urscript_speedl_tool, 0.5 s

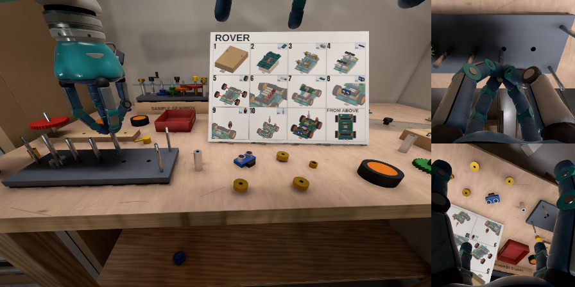R 76 -45 176, 0 100 0, -94 0 33, 126, tips 0 -73 123, 72 0 123, 0 72 123, -72 0 123. L -188 106 259, 0 100 0, 68 0 74, 2, tips 0 5 123, 9 0 122, 0 -10 124, -6 0 123. Base. Head 19 29. Camera 202, 0 48 88, 100 0 0

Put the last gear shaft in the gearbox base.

speedl(in_tool([0.000, 0.000, 0.000, 0.00, 0.00, 0.00]), a=5) # right
rq_move(0) # right
set_thumb([0.000, 0.000, 0.000]) # right
set_index([0.000, 0.000, 0.000]) # right
set_middle([0.000, 0.000, 0.000]) # right
set_ring([0.000, 0.000, 0.000]) # right
speedl(in_tool([-0.003, 0.001, 0.015, 0.00, 0.00, 0.00]), a=5) # left
rq_move(255) # left
set_thumb([0.000, 0.000, 0.000]) # left
set_index([0.000, 0.000, 0.000]) # left
set_middle([0.000, 0.000, 0.000]) # left
set_ring([0.000, 0.000, 0.000]) # left
set_base([0.000, 0.000, 0.000])
set_head([0.00, 0.00])
